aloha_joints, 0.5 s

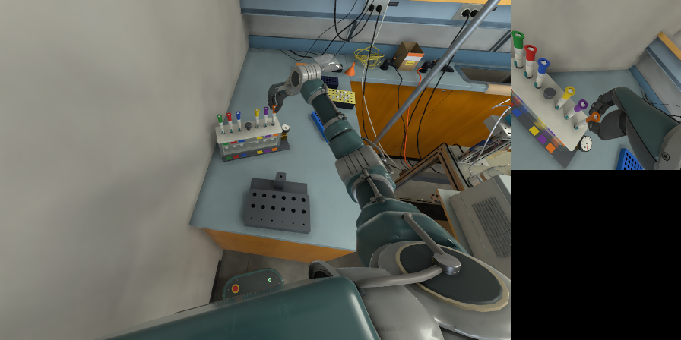R joints 49 30 -28 67 46 -65 -6, 714 -237 218, 3 2 -100, 96 28 4, 8, tips 16 37 124, 24 60 125, 7 58 125, -10 43 56, -22 42 51. Torso joints 910. Base. Head -13 58. Camera 121 -19 737, 51 -11 -85, -22 -98 0
[0.855, 0.519, -0.487, 1.163, 0.798, -1.141, -0.103, 0.08, 0.016, 0.037, 0.124, 0.024, 0.060, 0.125, 0.007, 0.058, 0.125, -0.010, 0.043, 0.056, -0.022, 0.042, 0.051, 0.910, 0.000, 0.000, 0.000, -0.221, 1.012]

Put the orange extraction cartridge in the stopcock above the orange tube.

[0.852, 0.519, -0.488, 1.164, 0.798, -1.140, -0.102, 0.19, 0.016, 0.029, 0.124, 0.024, 0.067, 0.125, 0.007, 0.065, 0.125, -0.010, 0.042, 0.058, -0.022, 0.041, 0.052, 0.910, 0.000, 0.000, 0.000, -0.222, 1.012]
